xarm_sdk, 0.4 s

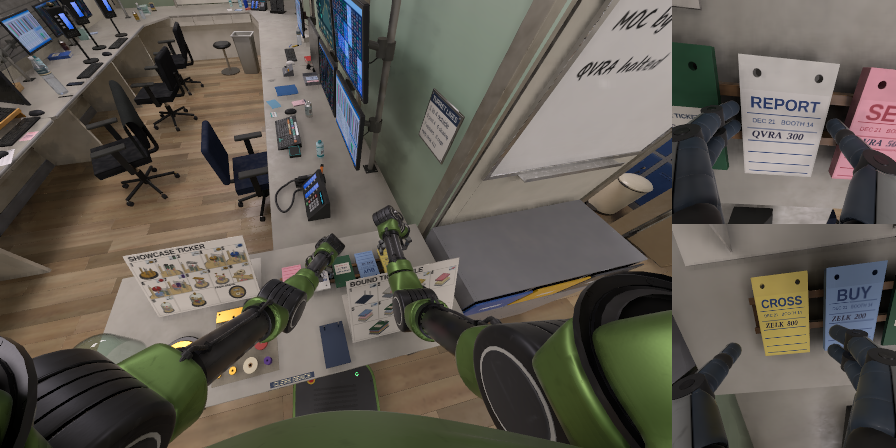R 577 -308 116, -8 -2 -100, -10 99 -1, 97, tips 0 -57 145, 12 57 147, -12 57 147. L 516 36 30, -5 -1 -100, -12 99 0, 96, tips 0 57 145, 12 -56 147, -12 -56 147. Base. Camera 108 -8 989, 58 -5 -81, -9 -100 0
right.set_servo_cartesian([577.4, -307.7, 116.1, -179.5, -4.4, -174.0])
right.set_gripper_position(653)
right.move_thumb(0.0, -57.1, 145.4)
right.move_index(11.5, 56.8, 146.6)
right.move_middle(-11.5, 56.8, 146.6)
left.set_servo_cartesian([515.8, 35.6, 29.9, 179.9, -3.0, -173.0])
left.set_gripper_position(649)
left.move_thumb(0.0, 57.1, 145.5)
left.move_index(11.5, -56.2, 146.6)
left.move_middle(-11.5, -56.2, 146.6)
base.move(0.0, 0.0, 0.0)

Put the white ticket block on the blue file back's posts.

right.set_servo_cartesian([564.7, -309.6, 84.1, -180.2, -11.9, -173.1])
right.set_gripper_position(654)
right.move_thumb(0.0, -57.3, 145.4)
right.move_index(11.5, 57.0, 146.4)
right.move_middle(-11.5, 57.0, 146.4)
left.set_servo_cartesian([515.9, 35.9, 29.4, 179.9, -3.0, -173.0])
left.move_thumb(0.0, 56.9, 145.5)
left.move_index(11.5, -56.6, 146.4)
left.move_middle(-11.5, -56.6, 146.4)
base.move(-0.1, 0.0, 0.0)
